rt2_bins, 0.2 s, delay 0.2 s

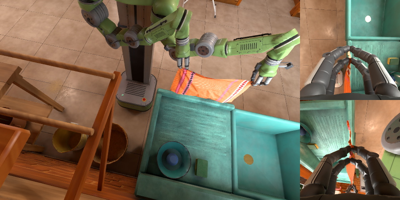R 275 365 318, 12 32 -94, -99 2 -12, 0, tips 18 -2 147, 18 8 148, -18 5 147, -18 -5 147. L 278 764 316, 10 26 -96, 99 -2 10, 0, tips 18 5 147, 18 -6 148, -18 -8 149, -18 6 148. Camera 790 251 938, -40 -4 -91, -21 98 6

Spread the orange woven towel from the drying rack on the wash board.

0 126 128 128 128 130 128 255 128 128 128 128 128 128 128 128 128 128 128 128 126 128 128 128 128 128 255 128 128 128 128 128 128 128 128 128 128 128 128
